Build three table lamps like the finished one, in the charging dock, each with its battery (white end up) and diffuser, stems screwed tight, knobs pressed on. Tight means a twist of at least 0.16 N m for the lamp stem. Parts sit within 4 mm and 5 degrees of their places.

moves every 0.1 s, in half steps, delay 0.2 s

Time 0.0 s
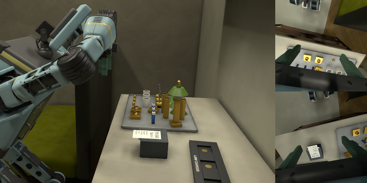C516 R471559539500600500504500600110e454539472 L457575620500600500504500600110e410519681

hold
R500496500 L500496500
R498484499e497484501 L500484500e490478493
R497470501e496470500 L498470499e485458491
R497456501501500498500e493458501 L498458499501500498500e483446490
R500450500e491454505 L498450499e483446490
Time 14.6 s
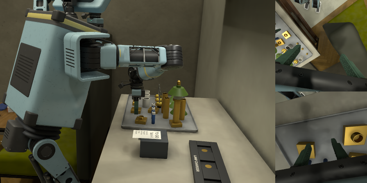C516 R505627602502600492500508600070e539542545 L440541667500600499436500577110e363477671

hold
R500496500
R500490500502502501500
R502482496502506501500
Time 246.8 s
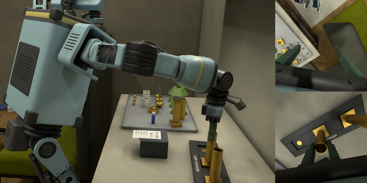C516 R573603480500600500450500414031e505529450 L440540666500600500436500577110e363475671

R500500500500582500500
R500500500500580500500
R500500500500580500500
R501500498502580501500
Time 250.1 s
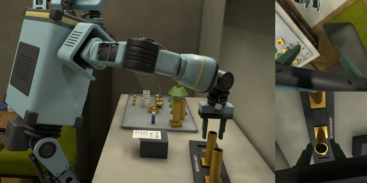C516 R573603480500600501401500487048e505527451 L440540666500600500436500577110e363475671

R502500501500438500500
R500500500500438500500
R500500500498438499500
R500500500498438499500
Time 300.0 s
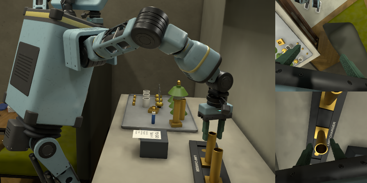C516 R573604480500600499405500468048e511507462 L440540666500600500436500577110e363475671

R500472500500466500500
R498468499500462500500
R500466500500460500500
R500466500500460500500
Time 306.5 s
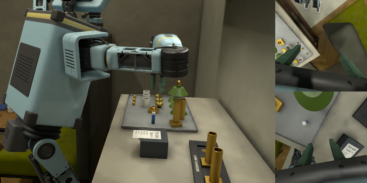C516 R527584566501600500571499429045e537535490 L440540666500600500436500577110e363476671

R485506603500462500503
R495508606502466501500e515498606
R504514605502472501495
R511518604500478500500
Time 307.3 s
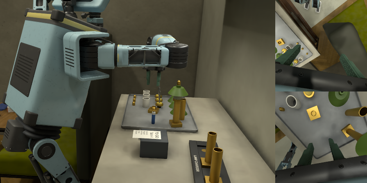C516 R527590611500600500594500465043e541538535 L440540666500600500436500577110e363476671

R515558568501490498500
R512572541
R508574515
R505566503
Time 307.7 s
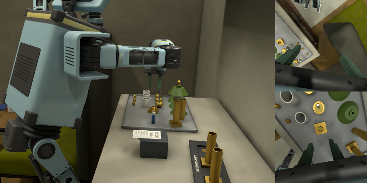C516 R529601626500600499596500472043e537543549 L440540667500600500436500577110e363476671

R504554502e495520502
R504540502
R502530501
R500520500
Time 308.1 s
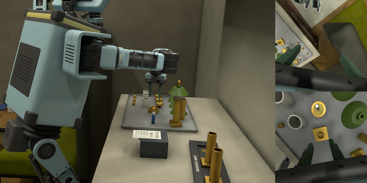C516 R530613627500600500596500472043e536548550 L440540666500600500436500577110e363476670

hold
hold
hold
R501500498500500500503
R501504498
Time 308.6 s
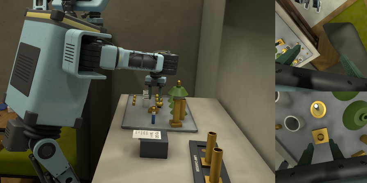C516 R530615627500600500596500472043e536550550 L440540666500600500436500577110e363476671

R498510499500500500495
R498512499
R498512499
R500512500
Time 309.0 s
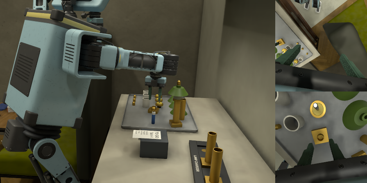C516 R530617626500600500596500472041e536550550 L440540666500600500436500577110e363476671

R500514500
R500512500500498500500
R500512500
R500512500
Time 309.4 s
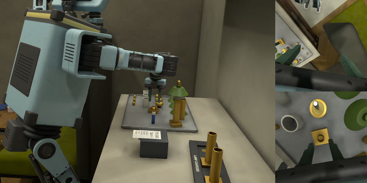C516 R530619626500600500596500472041e536552550 L440540666500600500436500577110e363476671

R500512500
R500512500500500500503
R500510500
R500510500500500500496
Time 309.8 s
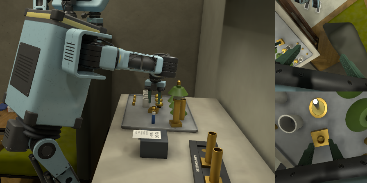C516 R530622626500600500596500473041e535553551 L440540666500600500436500577110e363476671

R500510500
R500512500
R501510503
R501510503
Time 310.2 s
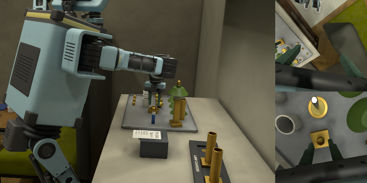C516 R530624626500600500596500473039e535554551 L440540666500600500436500577110e363476671

R500510500
R498512499500500500503
R498512499
R500512500
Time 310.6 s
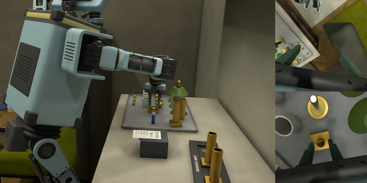C516 R530626627500600500596500473039e535555551 L440540666500600500436500577110e363476671

R500510500500500500496
hold
R500502500
hold
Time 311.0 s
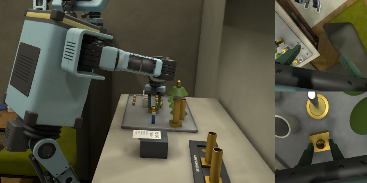C516 R530629626500600500596500473038e534556551 L440540666500600500436500577110e363476671

hold
hold
hold
R500500500500500500462
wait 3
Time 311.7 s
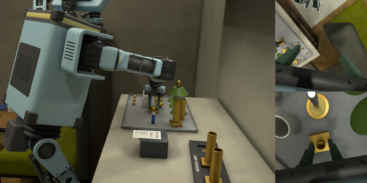C516 R530629626500600500596500473025e534557551 L440540666500600500436500577110e363476671

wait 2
R500488500
R498472499
R500452500
R500438500
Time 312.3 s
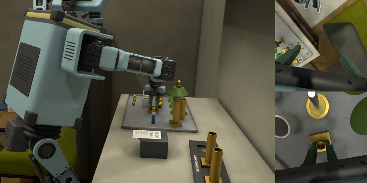C516 R530628626500600500596500473023e535555551 L440540666500600500436500577110e363476671

R499422502
R499412497
R495404487
R492406470
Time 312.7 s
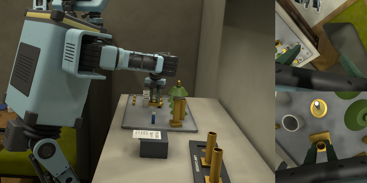C516 R530613626500600500596500473023e537548550 L440540666500600500436500577110e363476671

R485424447500498500500
R480444425
R478466410499496502500e519478421
R477480403499496502500
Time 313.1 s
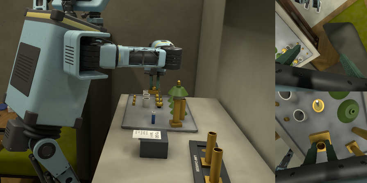C516 R527595618501600501596500473023e540540539 L440540666500600500436500577110e363476671

R477490401499496502500
R480492400
R490494398497496501500
R501494397
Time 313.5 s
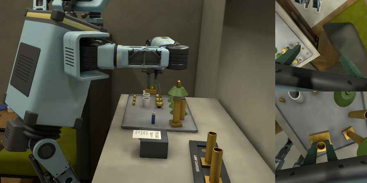C516 R523591597500600501597500476023e543538520 L440540666500600500436500577110e363476671

R514496398500496500500
R523500403500496500500
R528502401e466496392
R531500400499496502500
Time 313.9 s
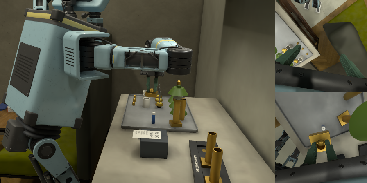C516 R524590576500600501598500479023e540538497 L440540666500600500436500577110e363476671

R534498403500496500500
R538502408498496499500
R548500412498496499500
R554500417
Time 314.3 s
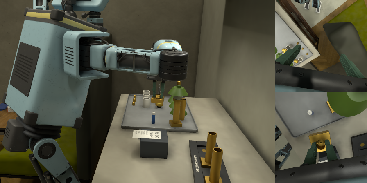C516 R531591555500600501598500481023e530538475 L440540666500600500436500577110e363476671

R559502420500498500500
R564504424500496500500
R571508427500496500500
R577510434500496500500
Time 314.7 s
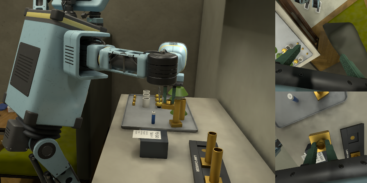C516 R543591537500600500599500484023e519538462 L440540666500600500436500577110e363476671

R579512440
R579510444498496499500
R574508450
R562508461501498498500
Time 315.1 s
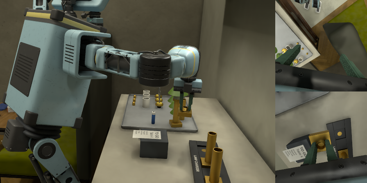C516 R560594523499600500599501486023e516538459 L440540666500600500436500577110e363476671

R551506466501498498500
R542502471
R533502480
R524502487500498500500
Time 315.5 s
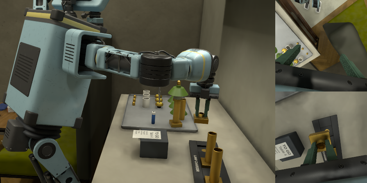C516 R573596514500600500599500488023e518538460 L440540666500600500436500577110e363476671

R512500492
hold
hold
hold
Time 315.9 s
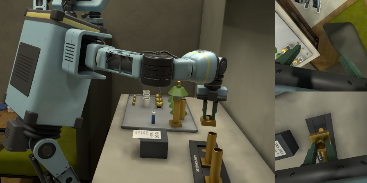C516 R577597511500600500599500489023e518538461 L440540666500600500436500577110e363476671

hold
R499506502
R499514502
R499524502
R500530500
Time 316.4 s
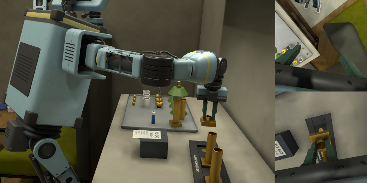C516 R577598511500600500599500489023e519538461 L440540666500600500436500577110e363476671

R501540498
R501548498
R500552500
R499552502
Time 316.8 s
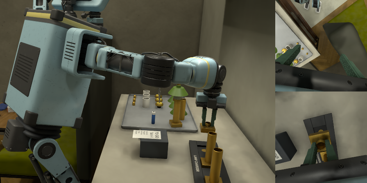C516 R577607511500600500599500489023e519539462 L440540666500600500436500577110e363476671

R499550502
R500542500
R500532500
R498526499
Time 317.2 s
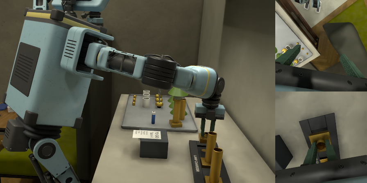C516 R577618512500600500599500489023e521541464 L440540666500600500436500577110e363476671

R499518502
R499512502
R499506502
hold
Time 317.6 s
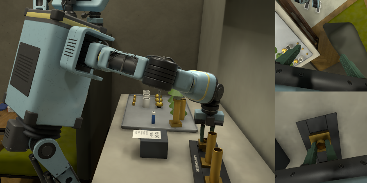C516 R577623512500600500599500489023e522542464 L440540666500600500436500577110e363476671

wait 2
R499496497
R497496497499500497500
R497498497
R498500499
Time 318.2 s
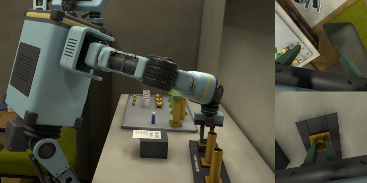C516 R577623511500600500599500489023e521542464 L440540666500600500436500577110e363476671

R500502500
R500504500
R501504498
R500504500
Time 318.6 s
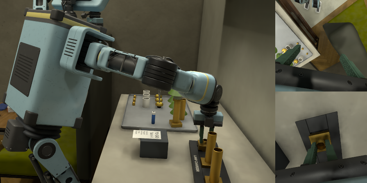C516 R577624511501600500599499489023e521542464 L440540666500600500436500577110e363476671

R500504500
R500504500
R500502500
R500502500
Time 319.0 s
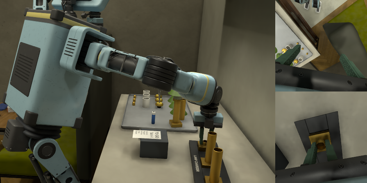C516 R577625511501600500599499489023e521542464 L440540666500600500436500577110e363475671

R500502500
R498504499
R498504499
R500504500
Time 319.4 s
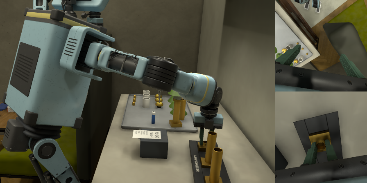C516 R577626511501600500599499489023e522543465 L440540666500600500436500577110e363476671

R500504500
hold
R500498500
hold
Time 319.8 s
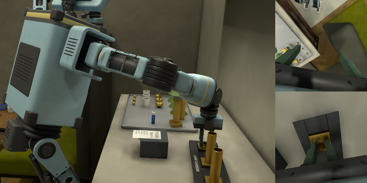C516 R577627511501600500599499489023e522543465 L440540666500600500436500577110e363475671

hold
hold
hold
hold
R498500499500500500514
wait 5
